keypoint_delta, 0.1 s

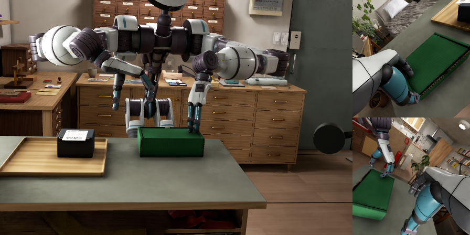R -119 289 1346, 26 97 -2, 96 -26 -6, 86, tips 14 -15 151, 30 91 155, 6 92 155. L 89 405 1526, -2 99 12, 9 -12 99, 56, tips 21 -20 153, 29 -96 155, 6 -96 155. Base. Camera 1361, 1 24 97, 100 -6 0

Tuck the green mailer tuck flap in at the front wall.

R500501499496500501505498501t500500500i500500500 L503505499502498507502501498t500500500i499500500m500499500 B500500500
